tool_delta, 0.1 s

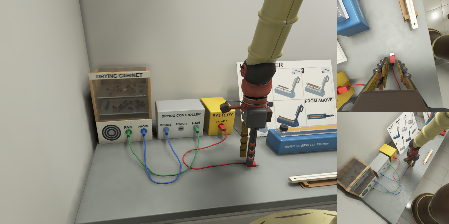R 255 421 552, 7 100 -1, -14 0 -99, 28. Base. Camera 461, 0 44 90, 100 0 0

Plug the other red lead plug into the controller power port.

R500501504500500498500 B500500500
